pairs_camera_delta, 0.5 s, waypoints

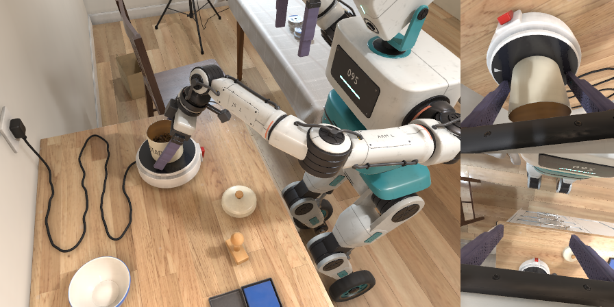R 148 -284 856, 0 67 75, 29 71 -64, 128. L -182 -16 956, -50 58 64, 1 75 -66, 111. Camera 1689, 0 -66 -75

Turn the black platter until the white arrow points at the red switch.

R: position x=-1 y=+0 z=+0 | L: position x=+1 y=+0 z=+6 rotation rx=+0.0 ry=+13.4 rz=+14.8 grip=+1
